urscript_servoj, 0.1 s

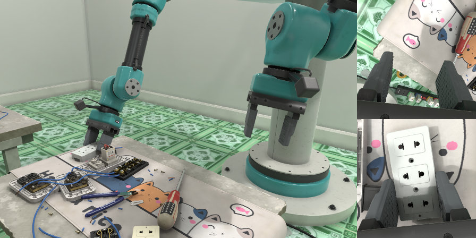R joints 19 108 46 -15 -7 -24, 717 -272 303, 54 15 -83, 27 -96 0, 47. L joints 21 80 97 -147 21 161, 619 233 467, 26 -2 -97, 60 -78 17, 56. Camera 1073 484 660, -64 -70 -32, -74 67 1
servoj([0.3255, 1.8789, 0.7976, -0.2666, -0.1272, -0.4209]) # right
rq_move(126) # right
servoj([0.3668, 1.4043, 1.6859, -2.5570, 0.3744, 2.8154]) # left
rq_move(103) # left

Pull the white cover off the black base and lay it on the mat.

servoj([0.3253, 1.8804, 0.7962, -0.2668, -0.1272, -0.4207]) # right
rq_move(152) # right
